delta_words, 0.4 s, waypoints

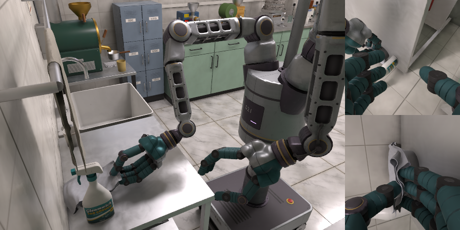R -234 751 767, -84 37 -40, 34 93 16, 1, tips 0 -15 233, 37 6 234, 0 14 236, -37 4 234. L 148 657 629, -77 63 14, 39 63 -67, 70, tips 0 51 232, 37 -48 235, 0 -48 235, -37 -48 234. Camera 1695, 0 52 86, 100 0 0

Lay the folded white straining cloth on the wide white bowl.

R right 4 down 5 away 2 tipaway 0 close 1t500508497i500500500m500491497r500500500 L right 0 close 1t500500500i500500500m500500500r500500500
